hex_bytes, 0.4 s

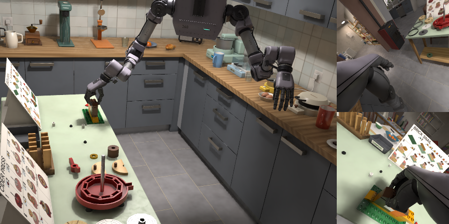R -328 785 1824, 0 100 0, -93 0 -37, 25, tips 15 26 124, 22 66 125, 5 66 125, -12 42 57, -28 39 51. L 538 551 1476, 0 100 0, 16 0 99, 96, tips 15 12 123, 26 -105 124, 5 -106 125, -16 -106 122, -40 -102 103. Base. Camera 1730, 4 40 92, 99 -10 0

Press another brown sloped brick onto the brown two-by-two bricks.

803807850800800800E47800800800800800800800800800800800800800800800800800800800800800000800800800800800800800800800800800800800800800800800800
